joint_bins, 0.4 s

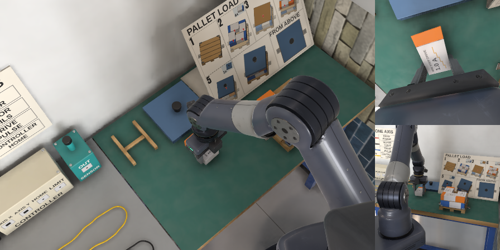R joints -40 48 84 0 48 5, 430 309 28, 0 0 -100, 58 -82 0, 53. Torso joints 530. Camera -82 361 1108, 49 -1 -87, -14 -99 -7

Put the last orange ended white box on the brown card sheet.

136 107 126 129 152 161 100 128
